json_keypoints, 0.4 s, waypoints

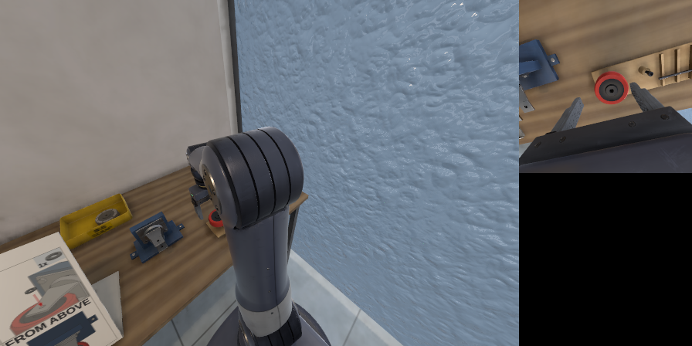R 419 -94 99, 2 1 -100, -3 -100 -1, 89. Base. Camera 1 91 585, 55 -57 -61, -72 -70 0
{"arm": {"points": [416.6, -95.1, 219.0, 420.1, -39.4, 99.6, 417.0, -148.5, 98.4]}, "base": [0.0, 0.0, 0.000]}

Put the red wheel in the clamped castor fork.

{"arm": {"points": [409.7, -103.2, 209.6, 412.4, -47.6, 90.1, 408.6, -156.7, 89.1]}, "base": [0.0, -0.1, 0.000]}
